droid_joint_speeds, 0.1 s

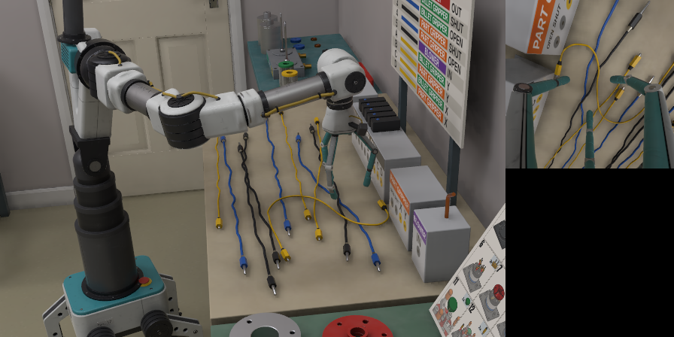R joints 93 84 -77 76 -94 97 15, 497 -610 78, 4 -1 -100, -91 40 -4, 92, tips 0 -52 200, 46 27 200, -45 26 200. Torso joints 252. Base. Camera -250 -1905 877, 33 83 -45, 91 -40 -6

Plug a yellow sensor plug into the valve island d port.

[-0.03, -0.26, -0.02, -0.43, -0.01, 0.07, -0.17, 0.59, 0.000, 0.048, -0.001, -0.031, -0.018, 0.000, 0.031, -0.018, 0.000, 0.000, 0.000, 0.000, 0.00]
